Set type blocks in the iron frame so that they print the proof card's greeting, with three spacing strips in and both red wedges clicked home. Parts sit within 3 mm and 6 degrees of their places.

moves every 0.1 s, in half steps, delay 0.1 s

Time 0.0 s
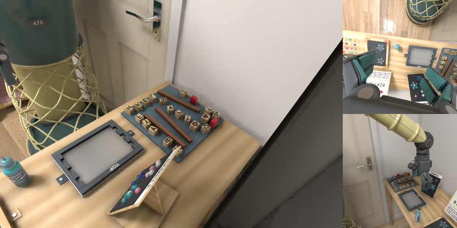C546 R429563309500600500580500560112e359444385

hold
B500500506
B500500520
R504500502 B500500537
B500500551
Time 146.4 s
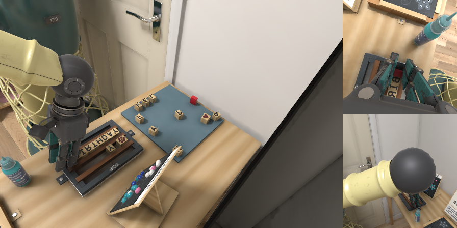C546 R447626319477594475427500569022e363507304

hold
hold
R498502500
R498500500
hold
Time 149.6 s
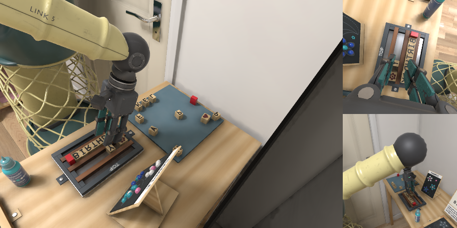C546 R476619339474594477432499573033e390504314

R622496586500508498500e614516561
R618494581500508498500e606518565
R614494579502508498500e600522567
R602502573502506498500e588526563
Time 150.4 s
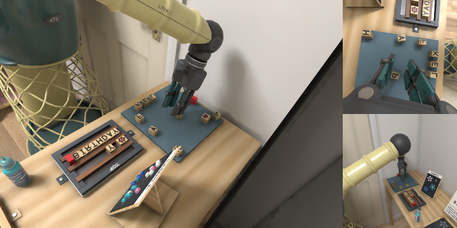C546 R519621370472594480440499580033e433513341

R512506506
R502504502
hold
hold
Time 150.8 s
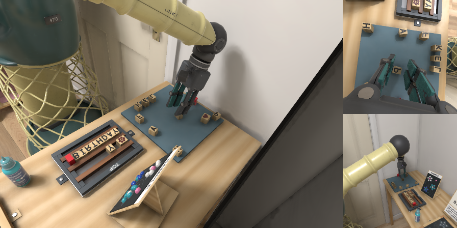C546 R521622371472594480441499580033e437515343

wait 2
R500506498
R500512498
R498518498
R498518498
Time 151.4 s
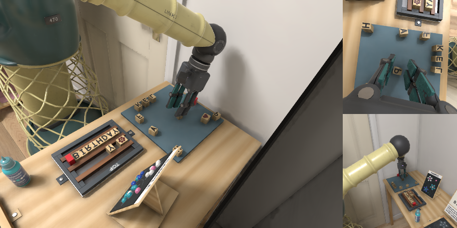C546 R521624371472594480441500580033e437516343

R500514500
R500508500
hold
hold
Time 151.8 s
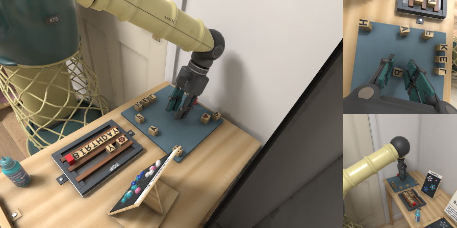C546 R521627371472594480441500580033e438517343

R500498500500500500483
hold
hold
R500500502
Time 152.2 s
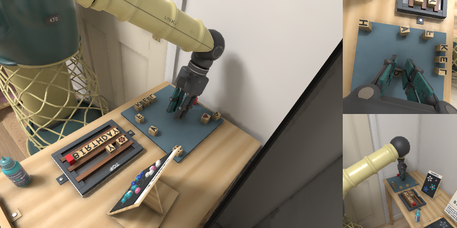C546 R521627371472594480441500580023e438517343

hold
R500500500500500500491
R500500500
hold
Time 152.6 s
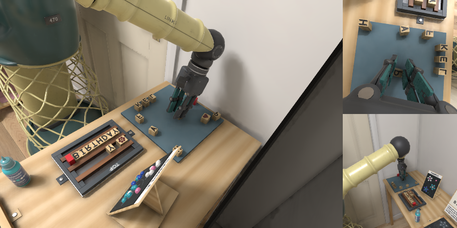C546 R521627371472594480441499580023e438517343

hold
R500472500e492488498
R498446496e484474496
R492444492e480472493
R480464485502498502500e476480485
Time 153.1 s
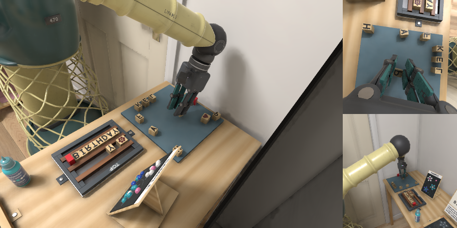C546 R521621370472594480441500580023e436515342

R455480461504496504500e455484463
R426488436506492506500e432484440
R404494419510490506500e414488428
R394496413510490508500e404490425
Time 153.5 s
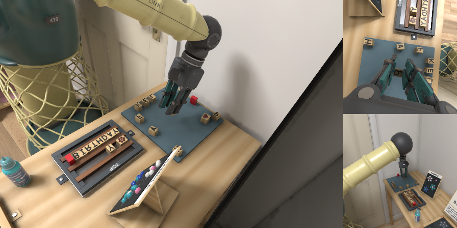C546 R509615360471594482437496577023e421509330

R391498411510490510500e400494427
R389496411510490510500e396496433
R391502411508490510500e398502439
R400512415508490510500e409510447
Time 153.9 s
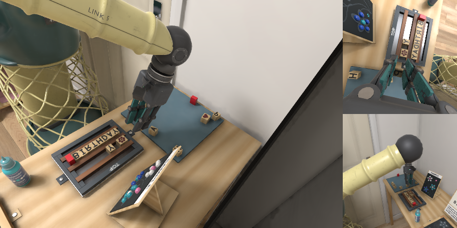C546 R489615343467593486432487573023e404508319

R422518430506492508500e429512460
R444518446504494506500e449512473
R465514469502496504500
R482506485
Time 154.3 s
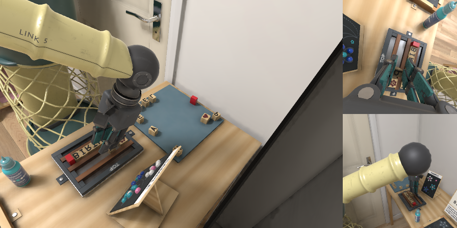C546 R471618327463592488429480568023e388511309

R494502496500498502500
hold
hold
hold
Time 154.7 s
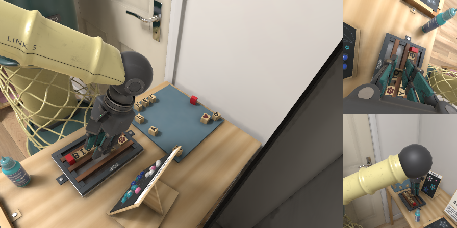C546 R469619326462592488428479566023e386511308

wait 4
R502498502
hold
hold
R500500500
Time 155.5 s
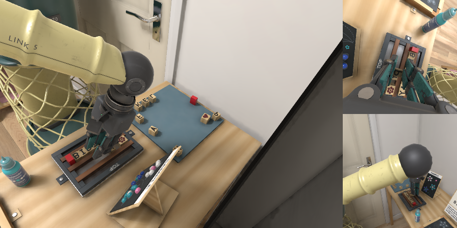C546 R469619326462592488428479566023e386511309

R500502500
R498510500
R498518502500502500500
R500518502
R502512500
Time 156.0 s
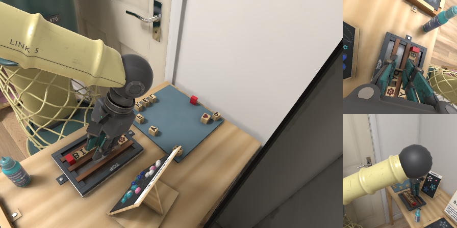C546 R469622326462592489429479567023e387512308

R502508498496500496500
R502506498494500494500
R498506504488500488500e486494498
R496510508483500481500
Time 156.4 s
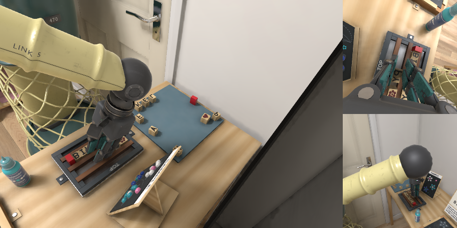C546 R469623325464592487428482567023e387512308

R496516508485500482500
R498514508486500486500
R502510508
R504504508
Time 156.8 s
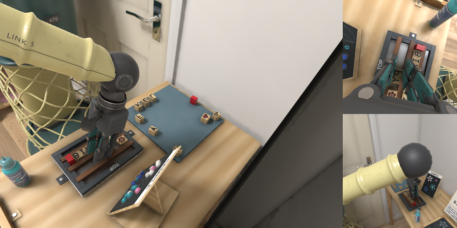C546 R468626327475594476427498569023e384510309

R508502508
R508500508
R508498508
R508498510
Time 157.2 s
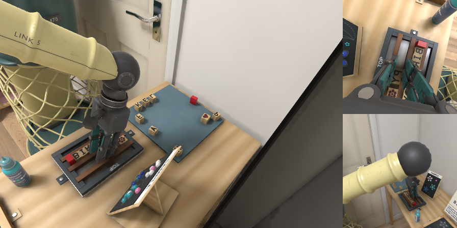C546 R469627329476594475427499569023e386509310

R510500510e508506500
R508502510
R504502506
hold
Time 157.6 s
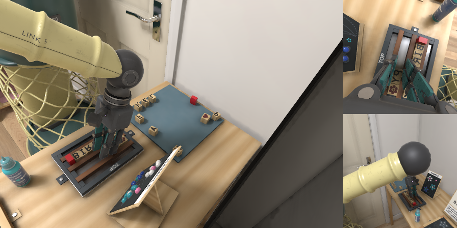C546 R471627331476594475427499569023e388510310

hold
R502500502500500500514
R502500500500500500503
hold
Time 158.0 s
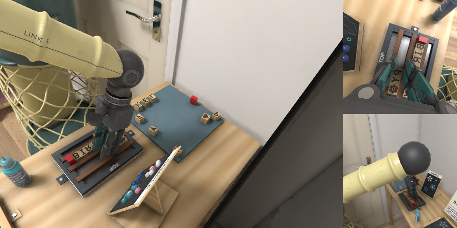C546 R471627331476594475427500569033e388510310

hold
hold
hold
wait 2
R502486502
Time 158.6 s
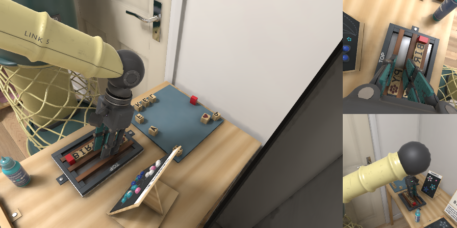C546 R471627331476594475427499569026e388510310

R502472502
R502468504500502500500
R506470504500506500504
R520478509500518500500e512496506
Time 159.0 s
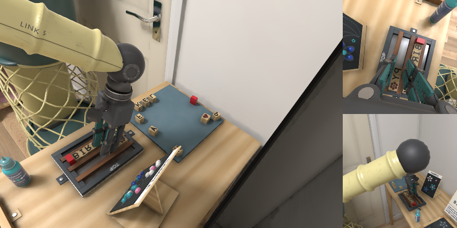C546 R471622331476594476428500569026e387507311

R532486515500532500500e532504511
R549494521500550500497e553508520
R567498530500566500500e569512526
R583500536500582500500e579520530
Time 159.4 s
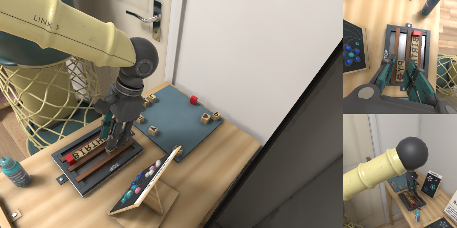C546 R478619334471594482446500584027e394507314

R591502541500594500500e579524532
R595500543500600500500e573526532
R597500545500602500500e563526530
R597500547500604498500e553522528
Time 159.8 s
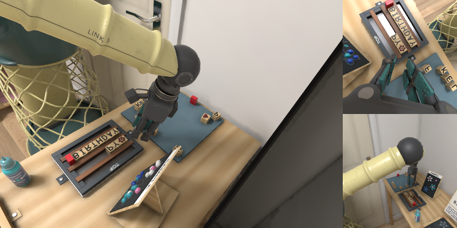C546 R497619342466594504510500599027e410512321

R597502547500606498500e543514527
R595502549500606498500e537508525
R593502551500604498500e531498527
R593500551500604498500e529490531
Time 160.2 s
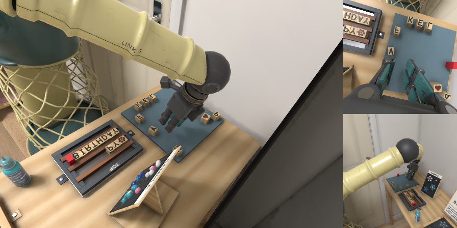C546 R518619353478594527578500563027e422516327

R593500551500604498500e529482537
R589498547498600498500e527472543
R583496544498596498500
R575496542500588496500
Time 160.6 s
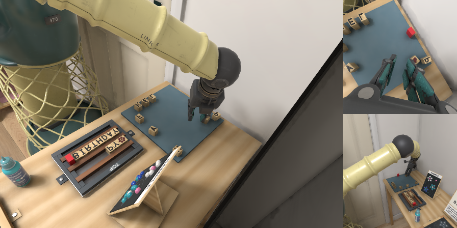C546 R540619365505594533598501482027e431511340

R567498538500578496500
R555504530498562498500
R545510523498550498500e530482557
R532516517498536498500
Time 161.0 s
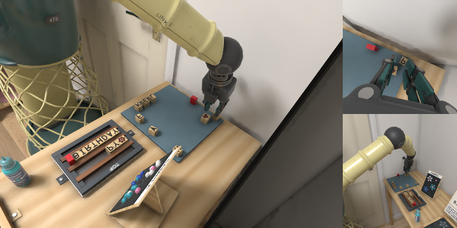C546 R554620373522594526576501435027e439505354

R518516511498524498500
R508510504500514498500
R502506504
hold
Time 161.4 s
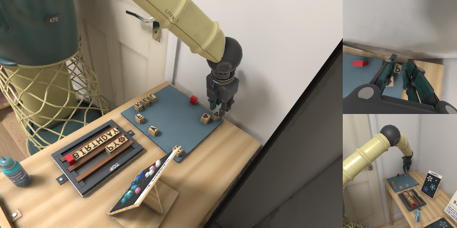C546 R558622375526594522564500424027e441504358

R500502500498500500500
R500498500
R500498500
hold
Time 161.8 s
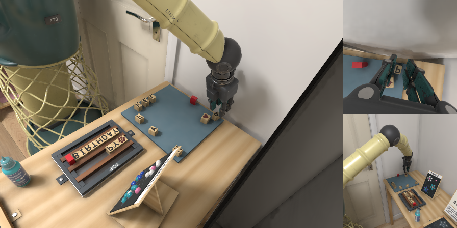C546 R558623375526594522564500423027e441504359

hold
hold
hold
R500504500
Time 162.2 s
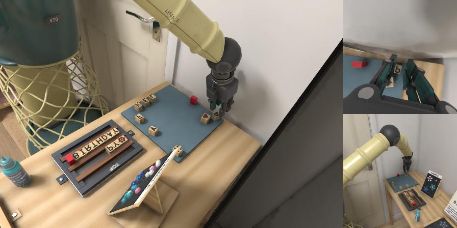C546 R558623375526594521564500423027e441504358

R500510500
R502516500
R502518500
R500514500
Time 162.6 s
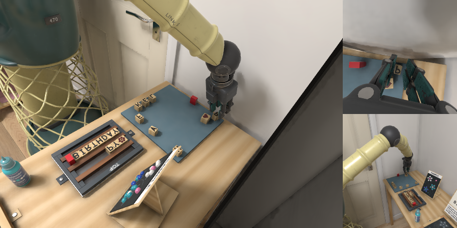C546 R558626375526594522564500423027e442506358

R500506500
R500502500
R500500500500500500483
hold
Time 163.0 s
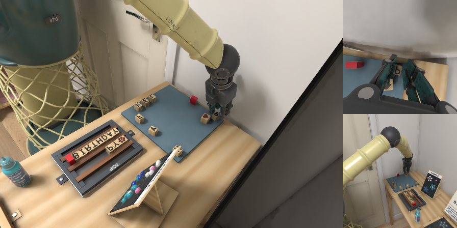C546 R558627375526594521564500423027e443506358

hold
hold
hold
R500500502500500500492
hold
